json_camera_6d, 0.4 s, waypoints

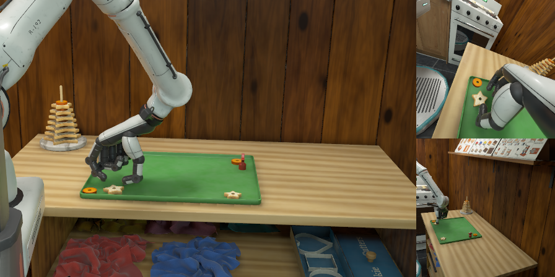R -244 117 1459, -8 99 15, -94 -13 31, 26, tips 23 33 155, 23 100 157, 9 62 105, -14 57 94, -30 55 84. Base. Camera 573, 3 -96 -29
{"arm": {"position": [-0.244, 0.117, 1.459], "rotation": [-0.323, 0.113, -0.939, -0.943, -0.125, 0.309], "gripper": 0.026, "thumb": [0.023, 0.033, 0.155], "index": [0.023, 0.100, 0.157], "middle": [0.009, 0.062, 0.105], "ring": [-0.014, 0.057, 0.094], "little": [-0.030, 0.055, 0.084]}, "base": [0.000, 0.000, 0.000]}

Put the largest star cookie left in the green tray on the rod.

{"arm": {"position": [-0.241, 0.142, 1.462], "rotation": [-0.323, 0.107, -0.940, -0.943, -0.124, 0.310], "gripper": 0.026, "thumb": [0.023, 0.033, 0.155], "index": [0.023, 0.100, 0.157], "middle": [0.009, 0.062, 0.105], "ring": [-0.014, 0.058, 0.093], "little": [-0.030, 0.055, 0.084]}, "base": [0.000, 0.000, 0.000]}
